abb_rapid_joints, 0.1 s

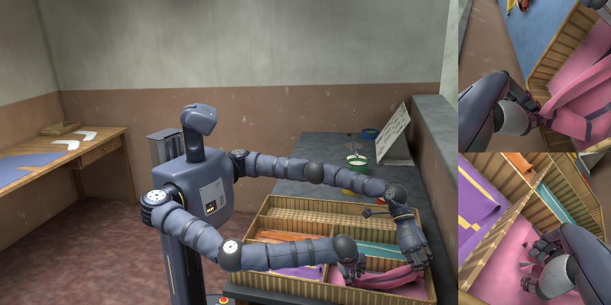R joints 78 3 -70 44 102 -76 -79, 628 58 814, 15 7 -99, -36 93 2, 32, tips 15 23 125, 21 71 125, 4 70 126, -13 71 122, -28 73 109. L joints 90 15 -86 30 110 -53 -71, 797 153 878, 40 13 -91, -33 94 -2, 0, tips 13 -39 125, 21 -50 125, 4 -50 126, -13 -47 122, -27 -49 109. Torso joints 550. Base. Camera 993 -880 1630, -62 70 -34, 77 64 -8
T_ROB_R: MoveAbsJ [78.2,3.2,-69.8,44.3,102.3,-76.0,-78.8], vmax, fine, tool0;
T_ROB_R: g_MoveTo 32.3;
T_ROB_R: Set_thumb [15.1,23.3,124.7];
T_ROB_R: Set_index [20.8,70.9,125.3];
T_ROB_R: Set_middle [4.4,70.3,125.5];
T_ROB_R: Set_ring [-12.8,71.0,121.9];
T_ROB_R: Set_little [-27.7,73.0,109.1];
T_ROB_L: MoveAbsJ [89.9,15.3,-86.3,30.4,110.0,-53.2,-71.2], vmax, fine, tool0;
T_ROB_L: g_MoveTo 0.0;
T_ROB_L: Set_thumb [12.9,-38.9,125.2];
T_ROB_L: Set_index [20.5,-49.6,125.4];
T_ROB_L: Set_middle [4.3,-50.0,125.6];
T_ROB_L: Set_ring [-12.6,-46.9,122.0];
T_ROB_L: Set_little [-27.1,-49.0,108.8];
Set_torso [550.2];
Set_base [0.0,0.0,0.0];

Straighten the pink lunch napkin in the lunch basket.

T_ROB_R: MoveAbsJ [77.5,3.3,-69.9,44.3,101.9,-75.5,-79.2], vmax, fine, tool0;
T_ROB_R: g_MoveTo 32.5;
T_ROB_R: Set_thumb [15.2,23.7,124.7];
T_ROB_R: Set_index [20.8,70.2,125.3];
T_ROB_R: Set_middle [4.5,70.4,125.5];
T_ROB_R: Set_ring [-12.7,70.4,121.9];
T_ROB_R: Set_little [-27.6,73.7,109.1];
T_ROB_L: Set_thumb [16.8,-57.8,118.3];
T_ROB_L: Set_index [19.7,-40.3,122.6];
T_ROB_L: Set_middle [4.7,-44.8,122.9];
T_ROB_L: Set_ring [-12.6,-46.8,122.0];
T_ROB_L: Set_little [-27.0,-49.0,108.8];
